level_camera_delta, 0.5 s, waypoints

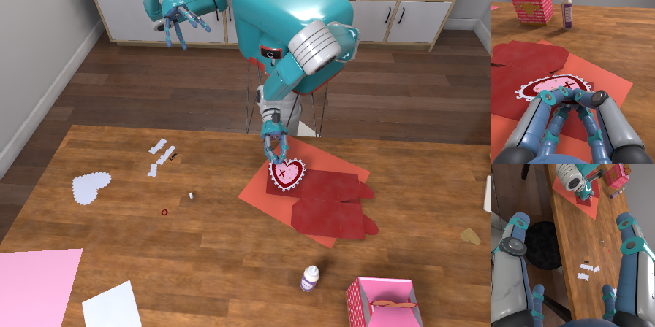R -196 537 933, 47 62 -63, -78 -4 -62, 126, tips 0 -73 123, 72 0 123, 0 72 123, -72 0 123. L 78 745 581, 9 41 -91, -68 -63 -36, 0, tips 0 6 123, 7 0 123, 0 -7 122, -7 0 122. Camera 811, -2 79 61, 100 3 0

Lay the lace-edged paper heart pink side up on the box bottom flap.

R500500500500500500500 L500517497500500500500t500488493i483501489m502513492r513503492
